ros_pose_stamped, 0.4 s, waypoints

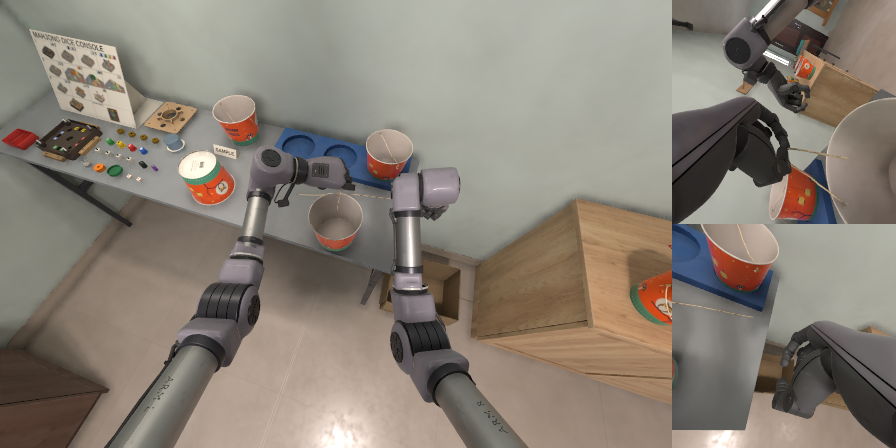R 577 -223 960, -23 19 -96, 75 -59 -30, 8, tips 15 30 108, 22 61 109, 5 44 74, -11 40 66, -27 38 59. L 648 -26 1026, 41 -46 -79, 27 89 -37, 0, tips 15 -42 109, 21 -49 109, 5 -45 62, -12 -43 56, -28 -40 51. Base. Head 0 62. Camera 224 0 1596, 47 0 -88, 0 -100 0
right_pose: {position: {x: 0.5768, y: -0.2228, z: 0.9598}, orientation: {x: -0.889, y: -0.433, z: 0.064, w: 0.136}}
right_gripper: {position: 0.0076}
right_thumb: {thumb_x: 0.0154, thumb_y: 0.0300, thumb_z: 0.1082}
right_index: {index_x: 0.0222, index_y: 0.0615, index_z: 0.1092}
right_middle: {middle_x: 0.0050, middle_y: 0.0437, middle_z: 0.0743}
right_ring: {ring_x: -0.0113, ring_y: 0.0400, ring_z: 0.0659}
right_little: {little_x: -0.0270, little_y: 0.0376, little_z: 0.0590}
left_pose: {position: {x: 0.6477, y: -0.0255, z: 1.0256}, orientation: {x: 0.090, y: 0.942, z: -0.221, w: 0.236}}
left_gripper: {position: 0.0000}
left_thumb: {thumb_x: 0.0146, thumb_y: -0.0421, thumb_z: 0.1088}
left_index: {index_x: 0.0211, index_y: -0.0495, index_z: 0.1095}
left_middle: {middle_x: 0.0050, middle_y: -0.0450, middle_z: 0.0625}
left_ring: {ring_x: -0.0118, ring_y: -0.0427, ring_z: 0.0556}
left_little: {little_x: -0.0277, little_y: -0.0402, little_z: 0.0511}
base: {forward: 0.0000, left: 0.0000, turn_left: 0.000}
head: {pan: 0.001, tilt: 1.083}

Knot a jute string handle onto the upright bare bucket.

right_pose: {position: {x: 0.5719, y: -0.1761, z: 0.9428}, orientation: {x: -0.659, y: -0.728, z: 0.066, w: 0.177}}
right_gripper: {position: 0.0046}
right_thumb: {thumb_x: 0.0154, thumb_y: 0.0313, thumb_z: 0.1082}
right_index: {index_x: 0.0221, index_y: 0.0605, index_z: 0.1104}
right_middle: {middle_x: 0.0050, middle_y: 0.0437, middle_z: 0.0736}
right_ring: {ring_x: -0.0113, ring_y: 0.0400, ring_z: 0.0647}
right_little: {little_x: -0.0270, little_y: 0.0375, little_z: 0.0586}
left_pose: {position: {x: 0.6281, y: -0.0169, z: 1.0339}, orientation: {x: -0.021, y: 0.962, z: -0.253, w: 0.101}}
left_thumb: {thumb_x: 0.0163, thumb_y: -0.0483, thumb_z: 0.1055}
left_index: {index_x: 0.0211, index_y: -0.0429, index_z: 0.1053}
left_middle: {middle_x: 0.0050, middle_y: -0.0450, middle_z: 0.0624}
left_ring: {ring_x: -0.0116, ring_y: -0.0427, ring_z: 0.0555}
left_little: {little_x: -0.0273, little_y: -0.0395, little_z: 0.0516}
